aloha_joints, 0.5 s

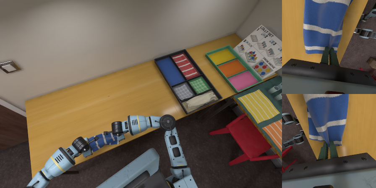R joints 128 19 -97 95 -86 84 -14, 506 -42 835, 1 0 -100, 100 0 1, 8. L joints 135 41 -106 108 -84 79 -25, 500 186 837, 1 0 -100, -100 0 -1, 5. Torso joints 316. Base. Camera 251 -48 1943, 41 -22 -89, -41 -91 4
[2.356, 0.715, -1.850, 1.886, -1.469, 1.386, -0.434, 0.05, 2.231, 0.330, -1.694, 1.665, -1.506, 1.467, -0.240, 0.07, 0.316, 0.000, 0.000, 0.000]

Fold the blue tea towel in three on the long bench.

[2.352, 0.711, -1.853, 1.883, -1.472, 1.387, -0.434, 0.02, 2.226, 0.326, -1.697, 1.655, -1.501, 1.469, -0.246, 0.05, 0.316, 0.000, 0.000, 0.000]
